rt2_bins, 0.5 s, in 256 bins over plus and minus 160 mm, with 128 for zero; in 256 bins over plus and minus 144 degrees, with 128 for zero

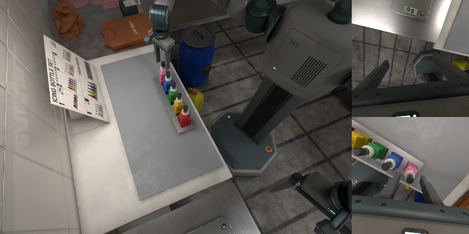R 373 -503 157, 0 0 -100, 2 -100 0, 58. L 550 261 297, 0 0 -100, 0 -100 0, 128. Base. Camera 826 55 876, -35 -35 -87, -73 69 2

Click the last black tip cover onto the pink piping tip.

0 111 100 189 128 128 128 140 128 128 128 128 128 128 0 128 128 128
